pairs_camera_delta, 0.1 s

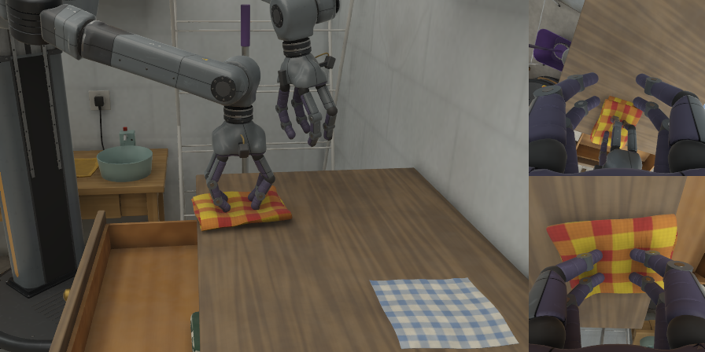R -55 51 1202, -1 93 37, -98 6 -18, 43, tips 22 -32 176, 22 31 176, -22 30 175, -22 -32 176. L 100 -98 1255, 16 91 39, 52 26 -81, 59, tips 22 39 176, 22 -39 176, -22 -39 176, -22 39 176. Camera 1314, 1 -93 -38

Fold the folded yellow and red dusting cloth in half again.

R: position x=-18 y=+8 z=-13 rotation rx=+0.1 ry=+4.8 rz=+2.2 grip=+2 thumb thumb_x=+0 thumb_y=+0 thumb_z=+0 index index_x=+0 index_y=+2 index_z=+0 middle middle_x=+0 middle_y=+1 middle_z=+0 ring ring_x=+0 ring_y=-1 ring_z=+0 | L: position x=+0 y=+0 z=+0 grip=-1 thumb thumb_x=+0 thumb_y=+1 thumb_z=+0 index index_x=+0 index_y=+0 index_z=+0 middle middle_x=+0 middle_y=+1 middle_z=+0 ring ring_x=+0 ring_y=+0 ring_z=+0
